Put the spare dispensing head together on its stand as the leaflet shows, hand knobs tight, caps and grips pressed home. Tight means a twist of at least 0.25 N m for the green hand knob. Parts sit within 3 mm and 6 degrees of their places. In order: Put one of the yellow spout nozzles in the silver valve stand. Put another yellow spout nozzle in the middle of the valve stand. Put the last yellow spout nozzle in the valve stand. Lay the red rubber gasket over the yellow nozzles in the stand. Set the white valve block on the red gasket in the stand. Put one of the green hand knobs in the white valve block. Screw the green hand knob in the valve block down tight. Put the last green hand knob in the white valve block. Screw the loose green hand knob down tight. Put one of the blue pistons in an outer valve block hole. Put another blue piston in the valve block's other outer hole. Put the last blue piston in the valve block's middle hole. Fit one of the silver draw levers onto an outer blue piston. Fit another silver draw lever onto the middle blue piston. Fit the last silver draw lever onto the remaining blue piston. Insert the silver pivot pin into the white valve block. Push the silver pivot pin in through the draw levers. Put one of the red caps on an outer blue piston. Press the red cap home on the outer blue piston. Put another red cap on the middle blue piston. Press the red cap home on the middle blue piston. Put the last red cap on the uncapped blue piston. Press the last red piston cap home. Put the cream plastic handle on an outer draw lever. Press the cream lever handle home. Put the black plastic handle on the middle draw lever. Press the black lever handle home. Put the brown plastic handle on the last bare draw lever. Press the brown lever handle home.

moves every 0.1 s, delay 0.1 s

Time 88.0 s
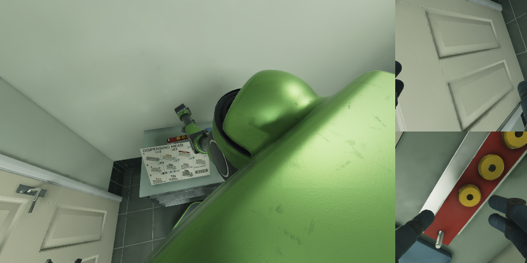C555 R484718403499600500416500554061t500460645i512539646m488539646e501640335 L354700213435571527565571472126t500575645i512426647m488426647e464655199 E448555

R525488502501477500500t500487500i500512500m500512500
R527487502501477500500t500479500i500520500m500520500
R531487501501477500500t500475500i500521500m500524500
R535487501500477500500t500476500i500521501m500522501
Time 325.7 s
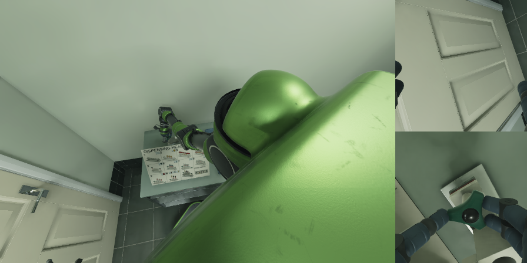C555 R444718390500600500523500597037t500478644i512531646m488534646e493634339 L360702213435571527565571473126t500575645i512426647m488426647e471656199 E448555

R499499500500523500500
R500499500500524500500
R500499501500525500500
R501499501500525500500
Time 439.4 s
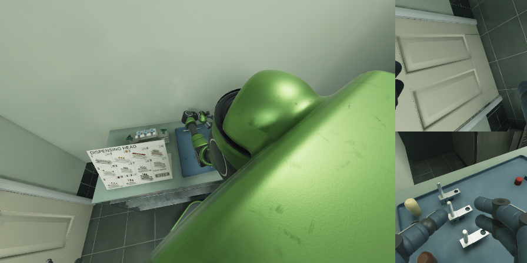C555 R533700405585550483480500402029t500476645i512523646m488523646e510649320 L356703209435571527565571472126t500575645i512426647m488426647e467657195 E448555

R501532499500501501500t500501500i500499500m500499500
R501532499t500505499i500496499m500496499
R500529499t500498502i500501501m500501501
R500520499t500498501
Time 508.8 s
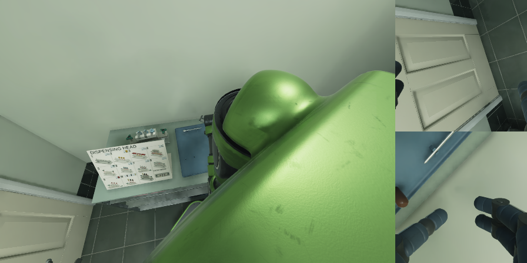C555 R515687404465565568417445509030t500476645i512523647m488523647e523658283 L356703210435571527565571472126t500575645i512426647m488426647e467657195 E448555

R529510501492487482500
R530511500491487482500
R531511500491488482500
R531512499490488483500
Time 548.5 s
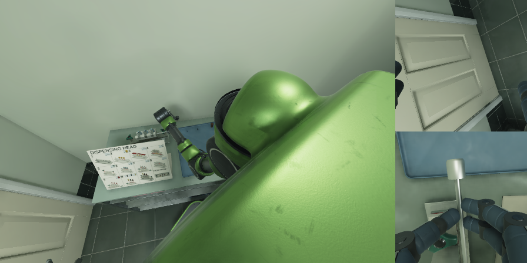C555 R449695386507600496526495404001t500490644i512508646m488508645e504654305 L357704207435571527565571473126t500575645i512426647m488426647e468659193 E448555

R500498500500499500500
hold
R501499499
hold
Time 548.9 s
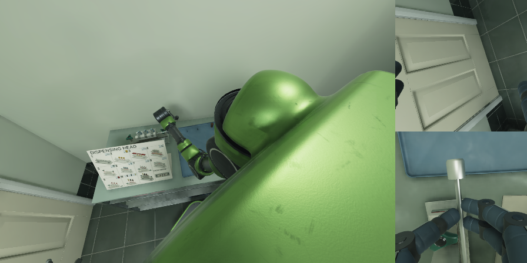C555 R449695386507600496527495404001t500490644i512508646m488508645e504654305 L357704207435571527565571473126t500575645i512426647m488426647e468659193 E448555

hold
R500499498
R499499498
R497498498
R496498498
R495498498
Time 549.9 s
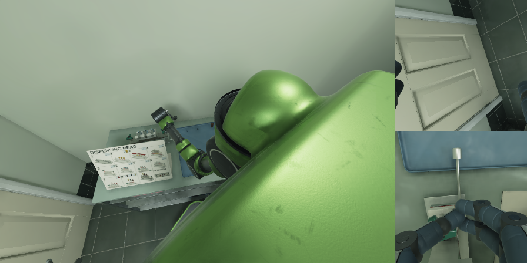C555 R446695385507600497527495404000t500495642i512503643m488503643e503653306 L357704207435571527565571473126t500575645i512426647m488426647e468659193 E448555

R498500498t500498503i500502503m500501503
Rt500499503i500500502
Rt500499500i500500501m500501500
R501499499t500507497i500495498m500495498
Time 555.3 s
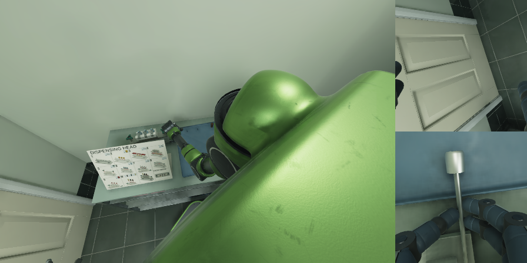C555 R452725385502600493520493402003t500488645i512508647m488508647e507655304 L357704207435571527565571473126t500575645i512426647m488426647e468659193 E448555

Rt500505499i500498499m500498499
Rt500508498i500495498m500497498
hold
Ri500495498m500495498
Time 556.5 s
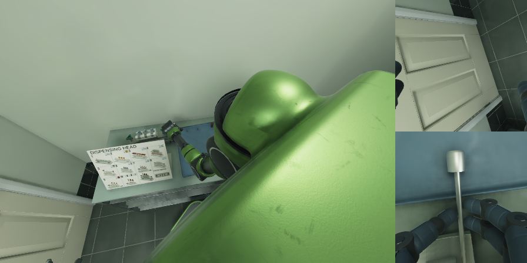C555 R452725385502600493520493402008t500486645i512512646m488511646e507655304 L357704207435571527565571473126t500575645i512426647m488426647e468659193 E448555

R500500499m500502500
hold
R499500499
R498500499
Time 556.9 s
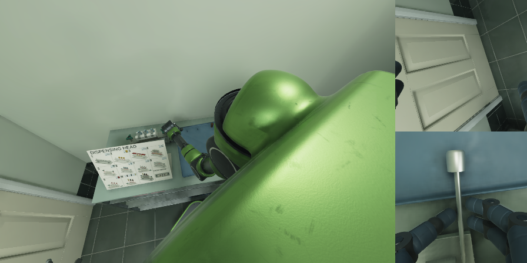C555 R452725385502600493520493402010t500486645i512513646m488513646e506655304 L357704207435571527565571473126t500575645i512426647m488426647e468659193 E448555

hold
hold
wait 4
Rt500504500i500495500m500495500
hold
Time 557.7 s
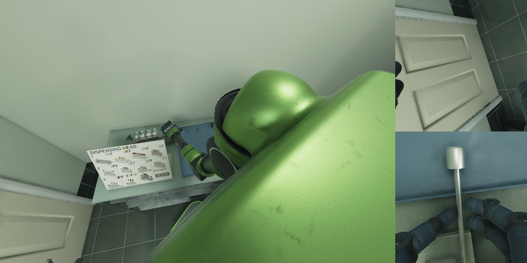C555 R451726385502600493520493402010t500486645i512513646m488513646e506655304 L357704207435571527565571473126t500575645i512426647m488426647e468659193 E448555

Rt500504500
Rt500504500i500495500m500495500
Rt500501500i500499500m500499500
Rt500504498i500497498m500497498
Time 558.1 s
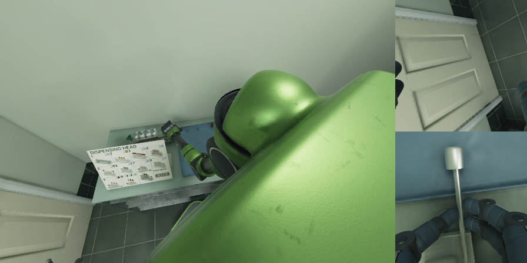C555 R451726385502600493520493402003t500489646i512509647m488509647e506655304 L357704207435571527565571473126t500575645i512426647m488426647e468659193 E448555

Rt500506496i500495497m500495497
Rt500506497
Rt500506498
hold
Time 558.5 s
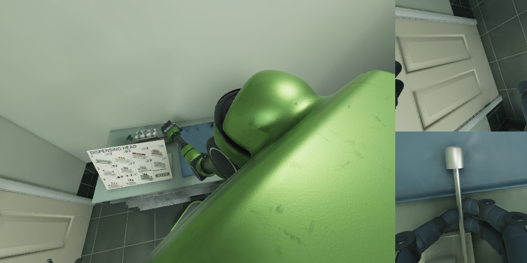C555 R451726385502600493520493402002t500490645i512509646m488509646e506655304 L357704207435571527565571473126t500575645i512426647m488426647e468659193 E448555

hold
hold
R500498499
R500496499501500498500
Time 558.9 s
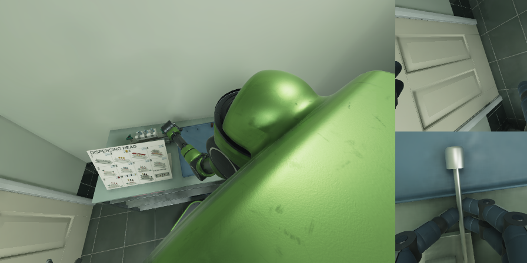C555 R451726385502600493520493402002t500490645i512509646m488509646e506655304 L357704207435571527565571473126t500575645i512426647m488426647e468659193 E448555

R500494499501500497500
R501494499501500497500
hold
R501497499500500498500
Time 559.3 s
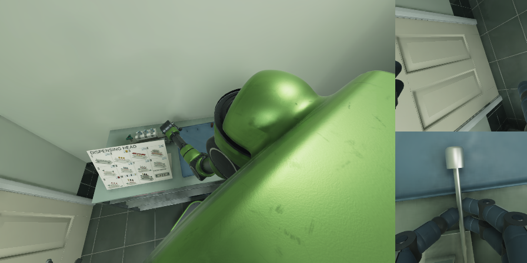C555 R451724385504600494520493402002t500490645i512509646m488509646e506655304 L357704207435571527565571473126t500575645i512426647m488426647e468659193 E448555

hold
hold
hold
hold
R501498500
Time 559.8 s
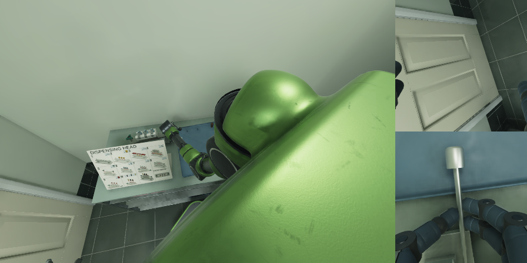C555 R451724385506600494520493402002t500490645i512509646m488509646e505654304 L357704207435571527565571473126t500575645i512426647m488426647e468659193 E448555

R501496500
R500493499
R499490498
R499487498
R500484498
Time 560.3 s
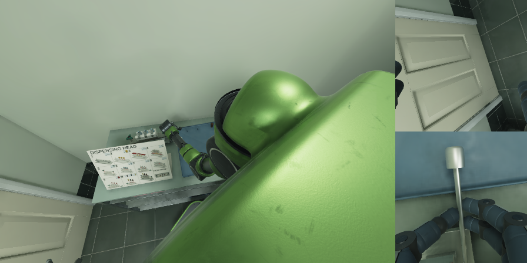C555 R451722385506600494520493402002t500490645i512509646m488509646e505655304 L357704207435571527565571473126t500575645i512426647m488426647e468659193 E448555

R501481498
R501479499
R501477499
R501476500500499500500
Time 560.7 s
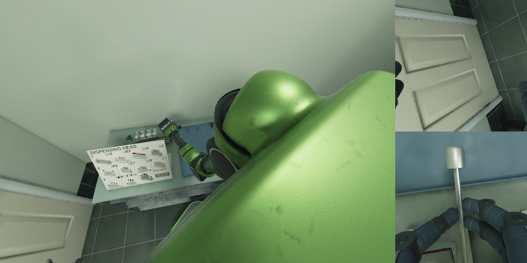C555 R451716385506600494520493402002t500490645i512509646m488509646e506655303 L357704207435571527565571473126t500575645i512426647m488426647e468659193 E448555

R501475500
R501475500500498500500
R502475501501498499500
R502476501501498499500
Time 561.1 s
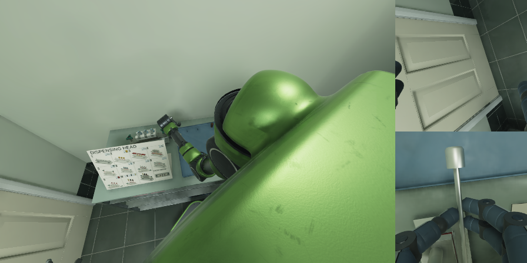C555 R451708385506600494521493403002t500490645i512509646m488509646e506655303 L357704207435571527565571473126t500575645i512426647m488426647e468659193 E448555

R501476501501498499500
R499476501501497499500
R498477501501497499500
R497479500501497499500
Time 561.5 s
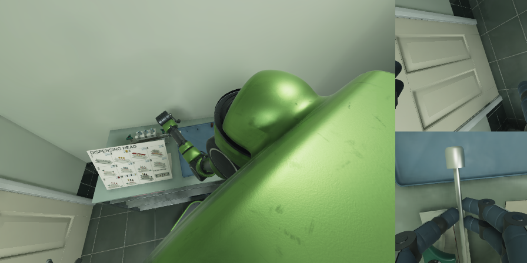C555 R451701385507600496524494403002t500490645i512509646m488509646e505655304 L357704207435571527565571473126t500575645i512426647m488426647e468659193 E448555

R494485499
R492491499
R492496499
R494499499
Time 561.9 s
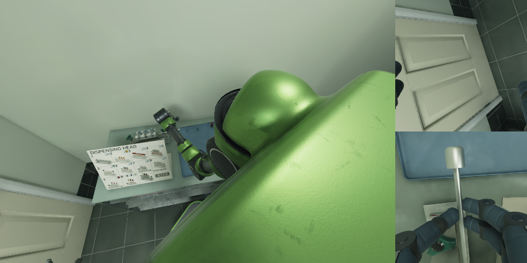C555 R449696385508600497526495404002t500490645i512509646m488509646e504654305 L357704207435571527565571473126t500575645i512426647m488426647e468659193 E448555

R497499499
hold
hold
hold
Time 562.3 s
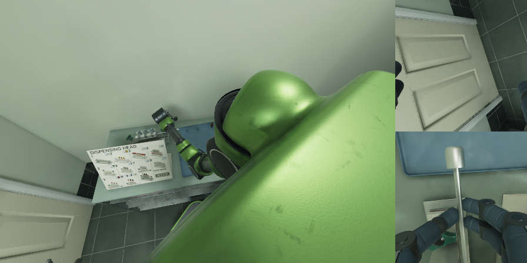C555 R448696385508600497526495404002t500490645i512509646m488509646e504654305 L357704207435571527565571473126t500575645i512426647m488426647e468659193 E448555

hold
R500499500
hold
R499498500
R498498499500499500500
R498497499
R498497499
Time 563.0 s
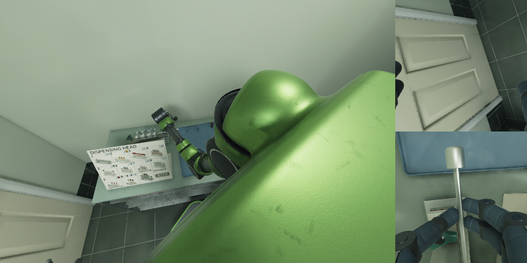C555 R447696385508600497526495404002t500490645i512509646m488509646e503654306 L357704207435571527565571473126t500575645i512426647m488426647e468659193 E448555

R498498499
R499499499
hold
hold
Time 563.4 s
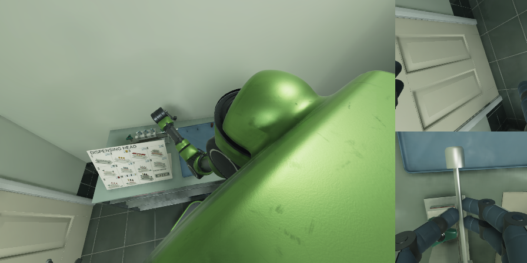C555 R446696385508600497527495404002t500490645i512509646m488509646e503653306 L357704207435571527565571473126t500575645i512426647m488426647e468659193 E448555

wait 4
R500499499
R499499498
hold
R499499498
R499499498
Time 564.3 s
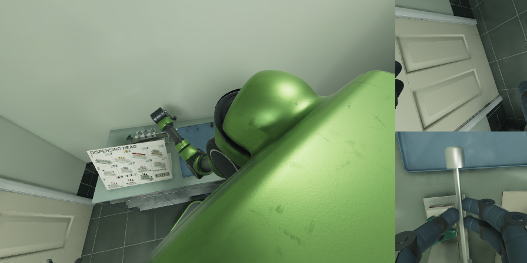C555 R446696385508600497527495404002t500490645i512509646m488509646e503653306 L357704207435571527565571473126t500575645i512426647m488426647e468659193 E448555

Rt500506497m500496499
hold
hold
Rm500496499
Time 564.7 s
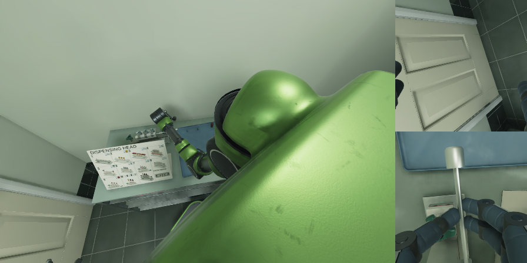C555 R446696385508600497527495404000t500492644i512508646m488508646e502653306 L357704207435571527565571473126t500575645i512426647m488426647e468659193 E448555

Rt500504499i500495499
Rm500496498
hold
hold
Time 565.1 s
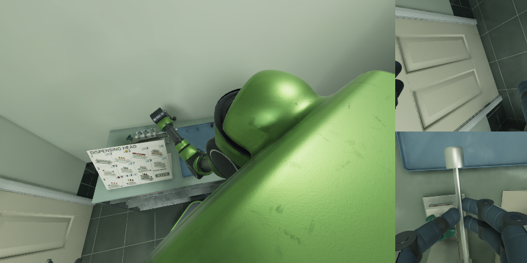C555 R446696385508600497527495404000t500491645i512507646m488507646e502653306 L357704207435571527565571473126t500575645i512426647m488426647e468659193 E448555

hold
R501498500
R500498500500500499500
R500499500501501498500
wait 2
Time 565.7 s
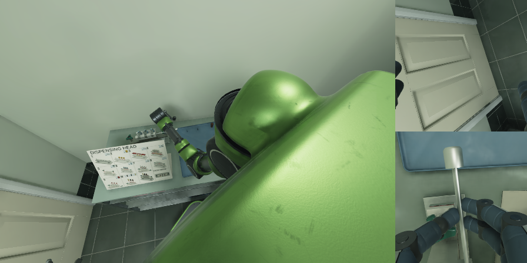C555 R446695385509600497526495404000t500491645i512507646m488508646e502653306 L357704207435571527565571473126t500575645i512426647m488426647e468659193 E448555

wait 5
R500499499
hold
R499499499
R498499499
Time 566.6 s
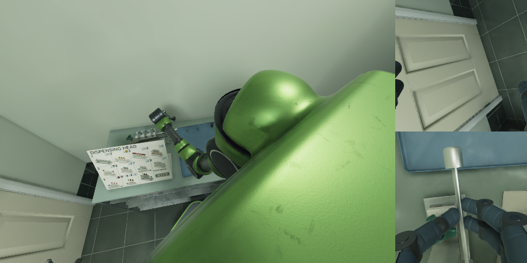C555 R445696385510599497526495403000t500491645i512507646m488508646e502653306 L357704207435571527565571473126t500575645i512426647m488426647e468659193 E448555

R497499498
R497499498
R498499498
hold
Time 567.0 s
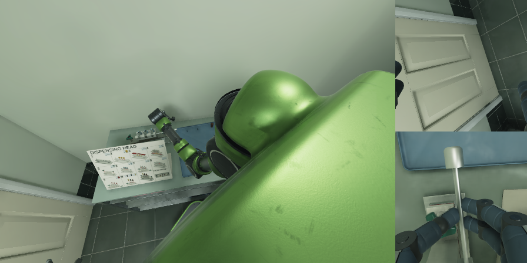C555 R444696385510599497526495403000t500491645i512507646m488507646e501653306 L357704207435571527565571473126t500575645i512426647m488426647e468659193 E448555

R500499499
R500499499
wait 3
R500499499
hold
R498499499
R497499499
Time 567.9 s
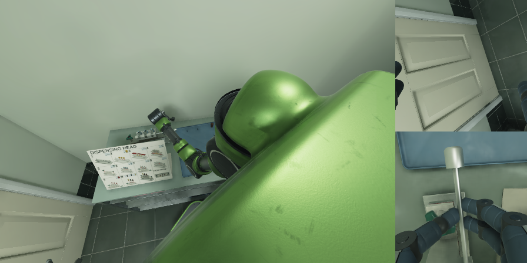C555 R444696384510599497526495403000t500491645i512507646m488507646e501653306 L357704207435571527565571473126t500575645i512426647m488426647e468659193 E448555

R495499498
R495500498
R494499498
R494499498
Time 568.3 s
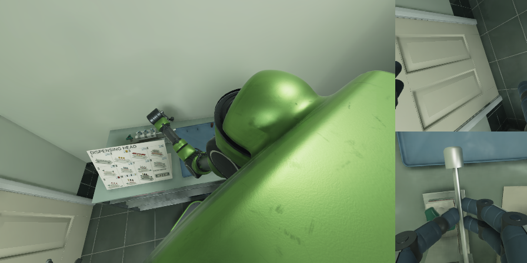C555 R442696384510599497526495403000t500491645i512507646m488507646e500653306 L357704207435571527565571473126t500575645i512426647m488426647e468659193 E448555

R493498498
R494498497
R495498498
R496499498
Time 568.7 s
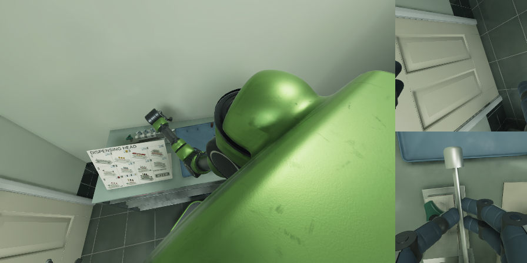C555 R440696384510599497526495403000t500491645i512507646m488507646e499652307 L357704207435571527565571473126t500575645i512426647m488426647e468659193 E448555

R497499498
hold
hold
hold
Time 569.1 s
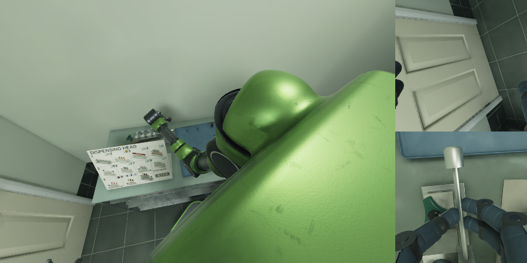C555 R439696383510599497526495403000t500491645i512507646m488507646e498652307 L357704207435571527565571473126t500575645i512426647m488426647e468659193 E448555

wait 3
R500499499
hold
R498499499
R497499499
R495499499
R494499498
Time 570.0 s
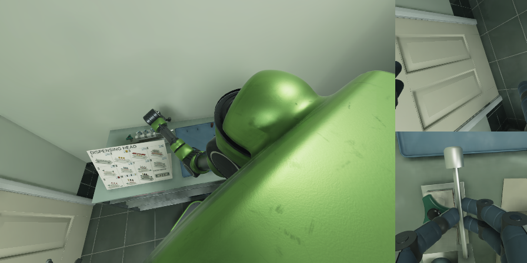C555 R438696383510599497526495403000t500491645i512507646m488507646e498652307 L357704207435571527565571473126t500575645i512426647m488426647e468659193 E448555

R494499497i500495497m500495498
R494499496
R494499497
R493499497
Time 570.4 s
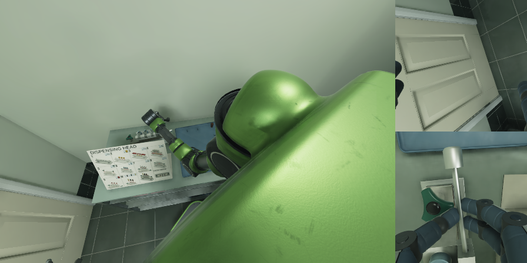C555 R436696382510599497526495403000t500491645i512507646m488507646e496651307 L357704207435571527565571473126t500575645i512426647m488426647e468659193 E448555

R493498498
R493498498
R493498498
R494498497
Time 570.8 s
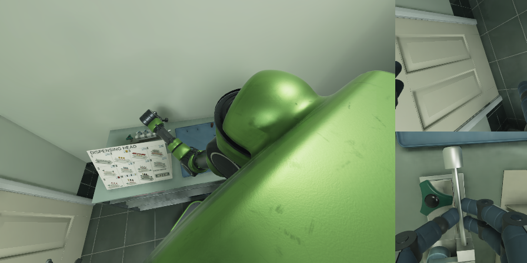C555 R433696382510599497526495403000t500491645i512507646m488507646e495651308 L357704207435571527565571473126t500575645i512426647m488426647e468659193 E448555

R495498498500500500500
R496499499
R497499499
R497498498
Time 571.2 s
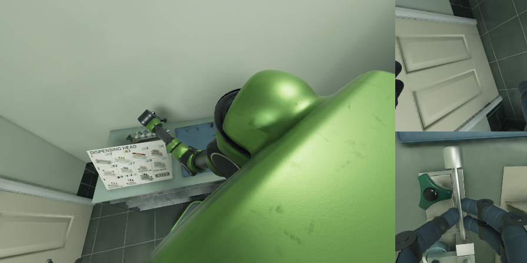C555 R431696381510599497526495403000t500491645i512507646m488507646e494650308 L357704207435571527565571473126t500575645i512426647m488426647e468659193 E448555

hold
hold
hold
hold
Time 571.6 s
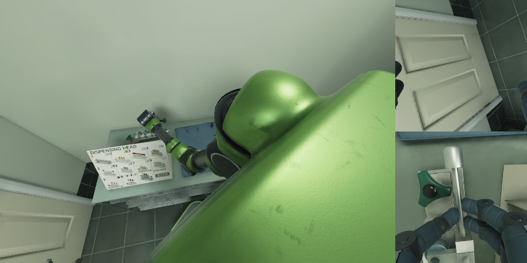C555 R431696381510599497526495403000t500491645i512507646m488507646e494650308 L357704207435571527565571473126t500575645i512426647m488426647e468659193 E448555

hold
Rt500502499i500498499m500498499
R500499500t500501500i500500501m500500501
Rt500499500i500502500m500502500
Rt500497500i500503500m500503500
